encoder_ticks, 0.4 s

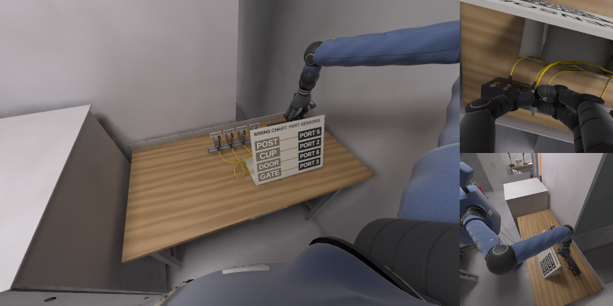R joints 116 58 -131 92 -70 7 18, 779 -589 187, 6 -6 -100, -22 97 -7, 4, tips 0 -15 158, 15 11 160, -15 12 160. Torso joints 804. Base. Head -15 48. Camera 132 -30 768, 64 -17 -75, -26 -97 0
3364,2711,558,3092,1252,2132,2255,4,0,-15,158,15,11,160,-15,12,160,804,0,0,2048,1877,2595

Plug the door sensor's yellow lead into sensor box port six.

3291,2688,548,2860,1233,2314,2073,0,0,-7,155,15,5,157,-15,4,156,805,0,0,2048,1878,2595
